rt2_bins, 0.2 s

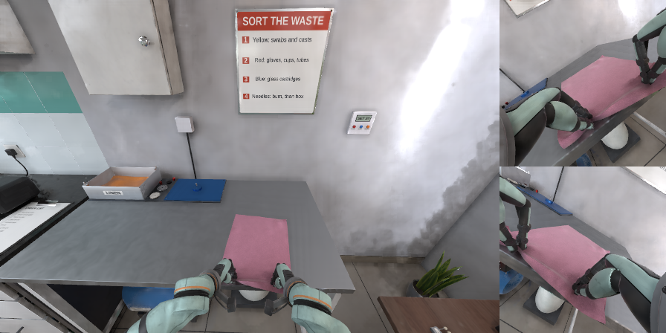R 387 -67 16, 15 29 -95, 99 -7 13, 0, tips 10 37 105, 18 37 104, 2 40 104. L 394 64 17, 11 -30 -95, -99 7 -14, 0, tips 12 -33 106, 19 -45 106, 3 -46 106. Base. Head 1 27. Camera 107 3 599, 87 2 -50, 2 -100 0

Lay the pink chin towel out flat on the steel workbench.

0 127 128 129 128 128 128 255 128 128 128 128 128 128 128 128 128 126 128 128 128 128 128 255 128 128 128 128 128 128 128 128 128 128 128 128 128 128
